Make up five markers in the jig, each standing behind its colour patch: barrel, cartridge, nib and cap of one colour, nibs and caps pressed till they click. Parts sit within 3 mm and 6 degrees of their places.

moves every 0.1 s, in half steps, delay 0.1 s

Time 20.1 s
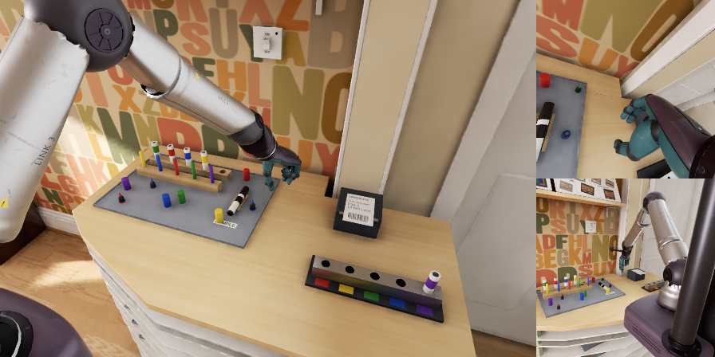C536 R507625420501600499575500566038t515520624i523573625m506573626r490541566l479539559e450516344

R393500581500478500500
R393500579500478500500e474514531
R393496581500478500500e476518529
R393498581500478502500
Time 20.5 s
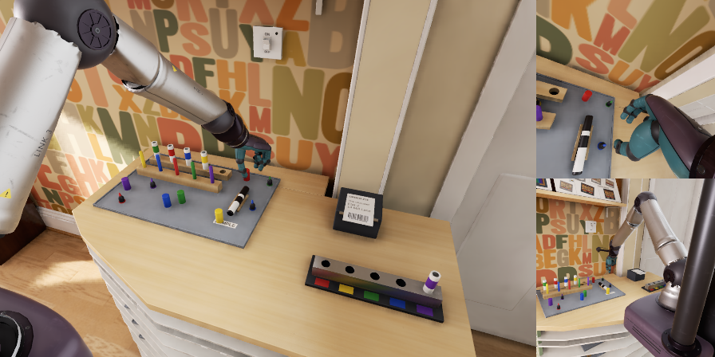C536 R488626435501600499565500576038t515520624i523573625m506573626r490541566l479539559e443517350

R393498581500478502500
R391498581502478502500
R393498581502478500500
R393498581502478500500
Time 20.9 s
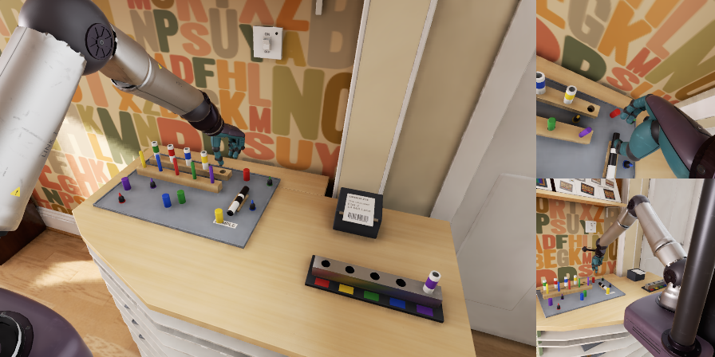C536 R469626451500600499554500584038t515520624i523573625m506573626r490541566l479539559e439522356

R393498581502478500500
R393498579502478500500
R395498577500480500500
R406502571500482500500
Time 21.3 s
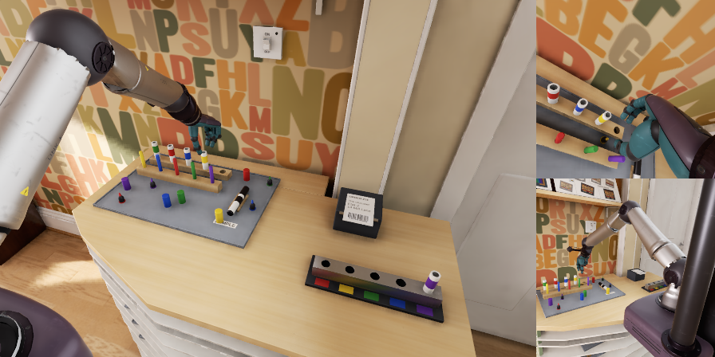C536 R450626466500600500542500591038t515520624i523573625m506573626r490541566l479539559e434529363

R420506560502484502500
R442514543502488502500
R462518527502492500500
R480518514
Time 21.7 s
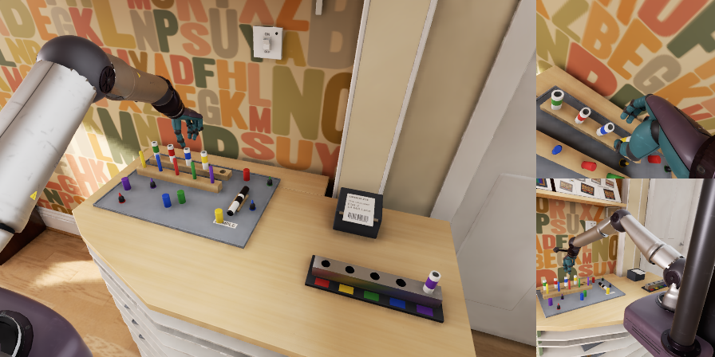C536 R434627478500600500532500595038t515520624i523573625m506573626r490541566l479539559e429539371

R492514503
R500508500
hold
hold
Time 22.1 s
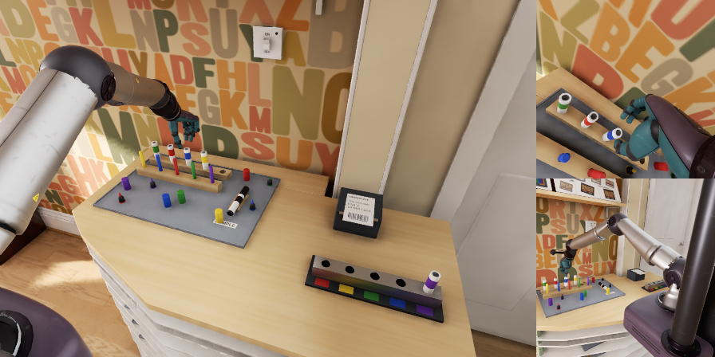C536 R432630480500600500531500595038t515520624i523573625m506573626r490541566l479539559e428541372

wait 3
R502498496
R505498495e514504500
Re514504500
hold
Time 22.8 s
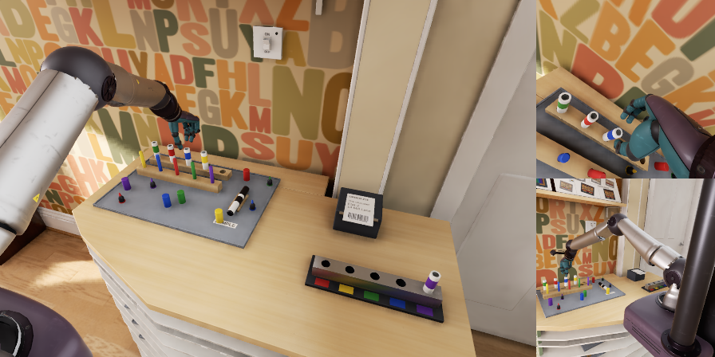C536 R432630480501600500531500595038t515520624i523573625m506573626r490541566l479539559e429541372

hold
hold
R502510496
R504524497
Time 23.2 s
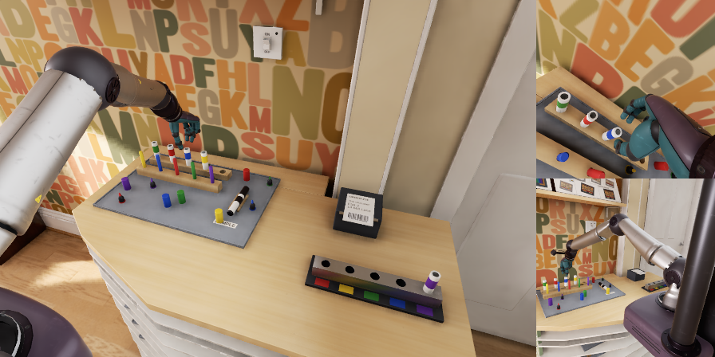C536 R433631480500600500531500595038t515520624i523573625m506573626r490541566l479539559e430541372

R504538497
R502538498
R502530498
R501520496
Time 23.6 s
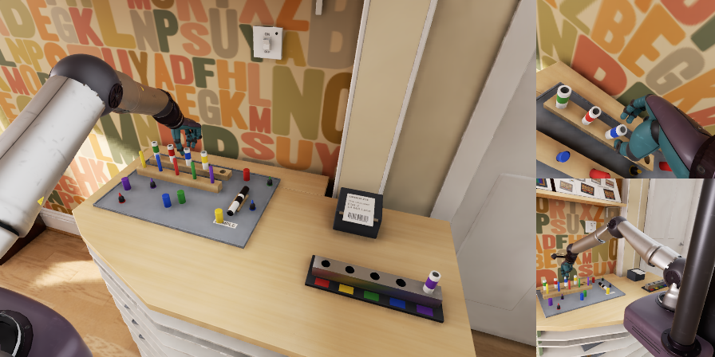C536 R433637480500600500531500595038t515520624i523573625m506573625r490541566l479539559e430544373

hold
R501502496
hold
hold
Rt500504500i500496500m500495500
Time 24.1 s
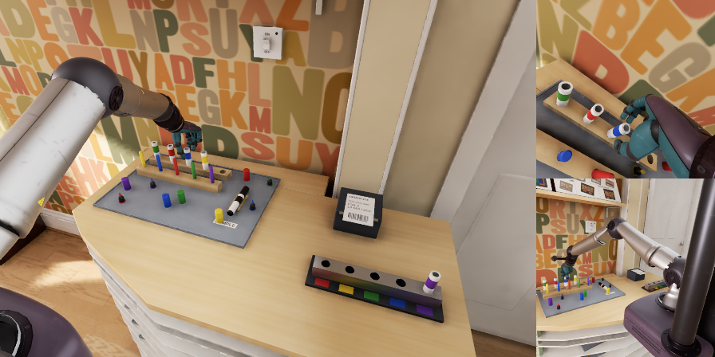C536 R433639479500600500531500595038t515520624i523573625m506573626r490541566l479539559e429546373

hold
Rt500504500i500496500m500494500
Rt500504500i500495500m500494500
Rm500495500
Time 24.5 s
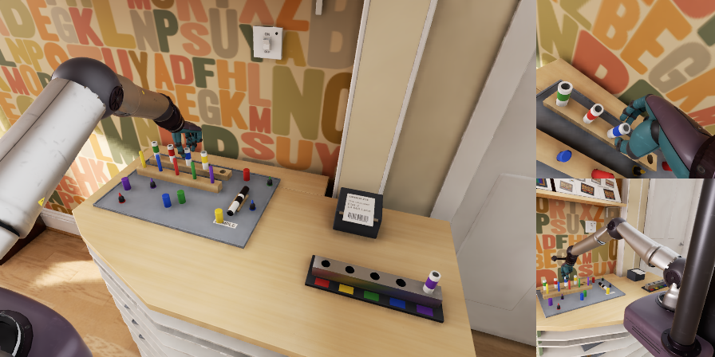C536 R433639479500600500531500595028t515524624i523568625m506566626r490541566l479539559e429546373

Rt500503500i500495500m500494500
Rt500504500i500495500m500494500
Rt500504500i500495500m500494500
Rt500504500i500495500m500494499
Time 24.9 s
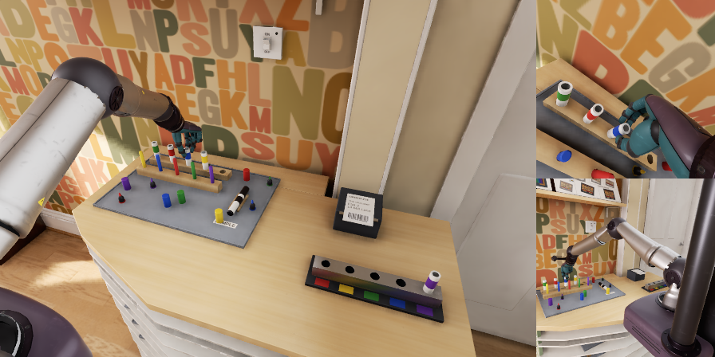C536 R433639479500600500531500595018t515528624i524563625m506560626r490541566l479539559e429546373

Rt500504500i500495500m500494499
R500494498t500499500i500495500m500499499
R500484498i500495500
R502468498t501509498i499497499m500496498
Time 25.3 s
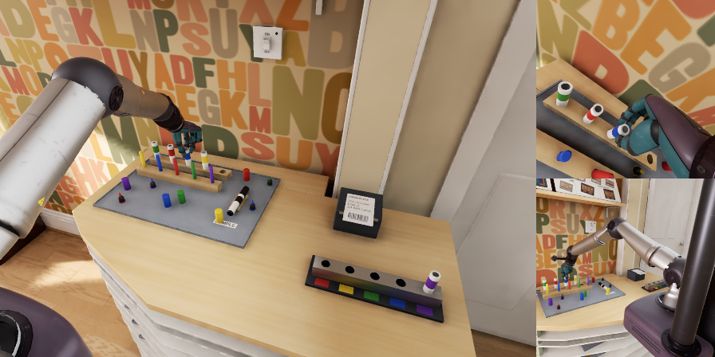C536 R433638479500600500531500595014t515528625i524558626m506557625r490541566l479539559e429546373

R502448498t502518495i499496497m500493497r500500497l500500498
R505428495t501515496i499497498m500495498
R509410489t501514496i499494498m499494498r500500497l501500497
R527400475500504500500t501514496m499493497r500500497
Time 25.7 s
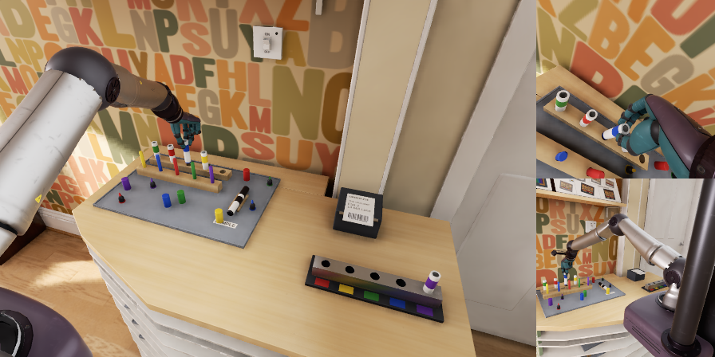C536 R433629479500600500531500595011t515531624i524559625m506557625r490541563l479539557e430541372

R550404456500510502500l501501498
R573420437500514502500m500492496r500500497l500500498
R588444425500516500500l500500498
R597466418498518500500i498492497r500501497l500500498
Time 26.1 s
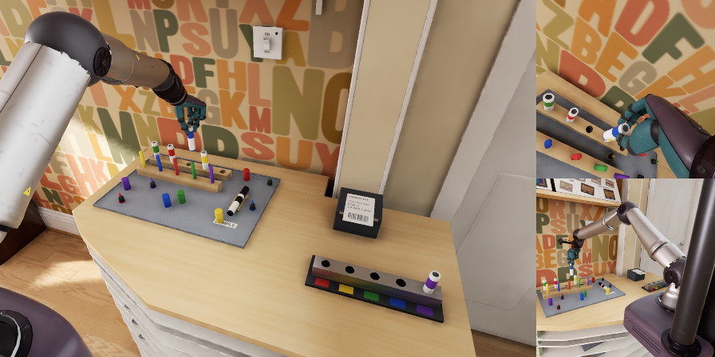C536 R443613471500600501537500593011t515531624i524558626m506556625r490541560l479540555e433528364

R602482414498520500500i498493497l500501498
R604494412498520500500r500501498l500501498
R604502412500520500500r500501498e532466454
R602506412500520500500
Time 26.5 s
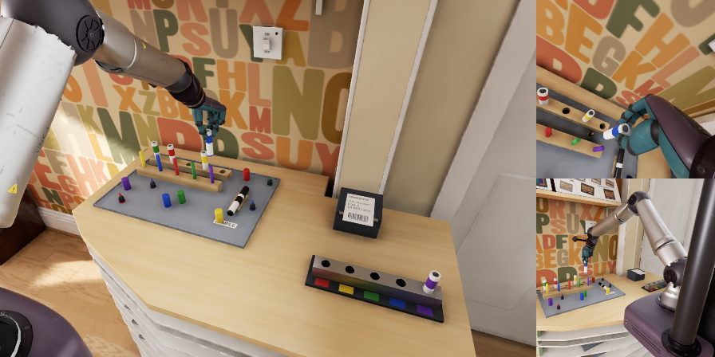C536 R463611454500600500549500587011t516531624i523558625m506556625r490542557l478541552e439516352

R602508412500520500500t500513496i499493498r500501499l500501499
R602508412500520500500
R602510414500520500500
R602510414500520500500
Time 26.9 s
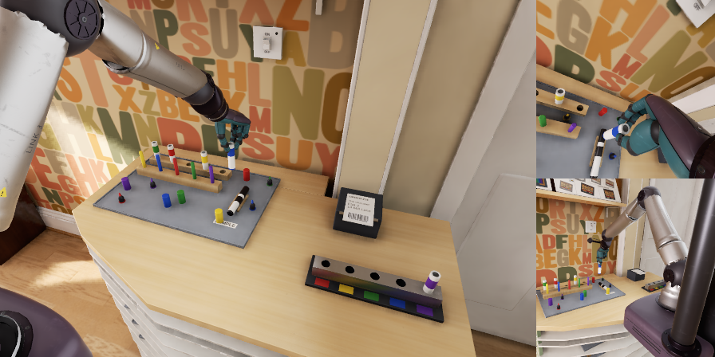C536 R478612441500600500558500581011t515531624i523558625m506556625r490542556l478542551e442513346

R602510414498520500500
R602508414498520500500
R602508412500520500500
R602510412500518500500
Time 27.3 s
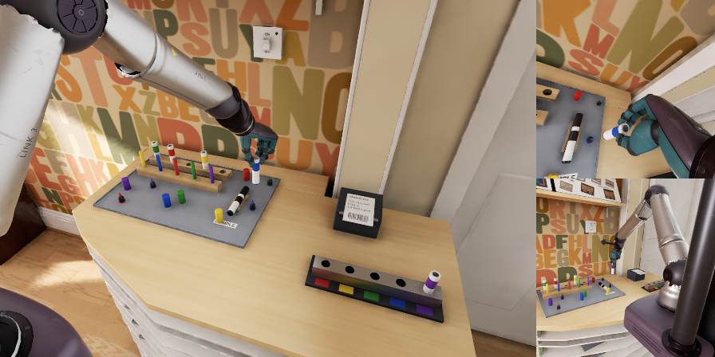C536 R497614425500600500568500573011t515531624i524558625m506556625r490542556l478542551e447510340

R602510412500518500500
R602510414500520500500e545504465
R602510414500520500500e545508465
R602510414500520500500e545510465
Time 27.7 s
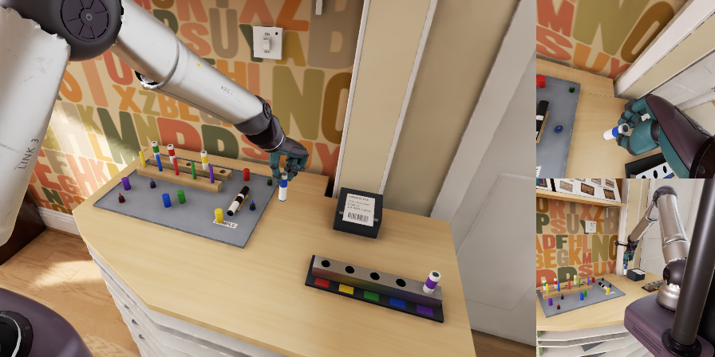C536 R515616410500600500576500565011t515531624i524558625m506556625r490542556l478542551e454510333

R602510414500520498500e543512465
R600508414500520498500e543514465
R600508412500520498500e545518465
R600510412500520500500e545522465
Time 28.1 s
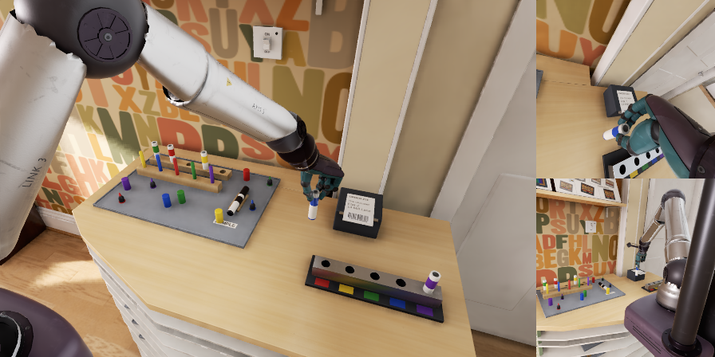C536 R533618394500600500584500555011t515531624i524558625m506556625r490542556l478542551e462512326

R602508414500520500500
R600510414500520500500
R600508414500520498500
R600508414500520498500
